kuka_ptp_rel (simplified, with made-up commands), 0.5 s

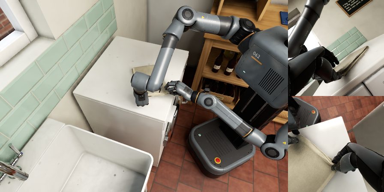R joints 97 51 -109 83 105 -73 -31, 599 -264 32, -18 -72 -67, 15 65 -75, 0, tips 16 37 125, 24 54 126, 6 53 125, -14 42 56. L joints 17 12 -63 104 -26 -22 47, 446 -227 45, 43 -60 -67, -40 54 -74, 26, tips 17 -25 124, 25 -68 125, 6 -68 125, -13 -41 67. Torso joints 599. Camera 832 294 825, -24 -56 -80, -91 42 -2

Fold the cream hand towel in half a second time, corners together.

R: GRIP(0.0)
L: PTP_REL {A1 -0.70, A2 4.98, A3 -0.38, A4 5.95, A5 0.96, A6 -1.45, A7 0.57}
L: GRIP(25.9)
